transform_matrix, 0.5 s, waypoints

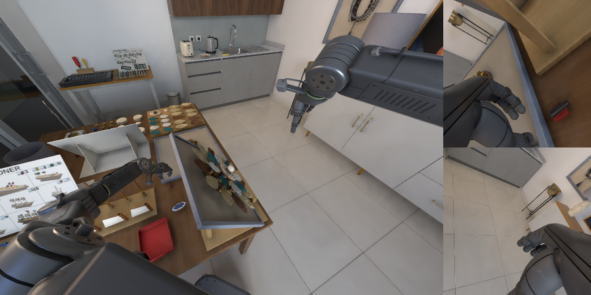R 568 -40 1259, 0 0 -100, 100 0 0, 81, tips 13 -10 103, 18 89 104, 3 89 105, -11 90 102, -24 88 86. L 480 507 809, 4 21 -98, -87 49 7, 25, tips 12 -21 104, 20 -58 106, 6 -58 105, -8 -33 55, -18 -33 50. Base. Camera 132 31 1514, 67 25 -69, 35 -94 0
right matrix: 0.000 1.000 -0.002 0.568 1.000 0.000 -0.003 -0.040 -0.003 -0.002 -1.000 1.259; gripper: 0.081; thumb: 0.013 -0.010 0.103; index: 0.018 0.089 0.104; middle: 0.003 0.089 0.105; ring: -0.011 0.090 0.102; little: -0.024 0.088 0.086
left matrix: -0.495 -0.868 0.039 0.480 -0.845 0.492 0.211 0.507 -0.202 0.072 -0.977 0.809; gripper: 0.025; thumb: 0.012 -0.021 0.104; index: 0.020 -0.058 0.106; middle: 0.006 -0.058 0.105; ring: -0.008 -0.033 0.055; little: -0.018 -0.033 0.050
base: 0.000 0.000 0.000

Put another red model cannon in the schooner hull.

right matrix: 0.000 1.000 -0.001 0.568 1.000 0.000 -0.002 -0.040 -0.002 -0.001 -1.000 1.260
left matrix: -0.520 -0.853 0.045 0.485 -0.830 0.517 0.210 0.505 -0.203 0.072 -0.977 0.801; index: 0.020 -0.057 0.105
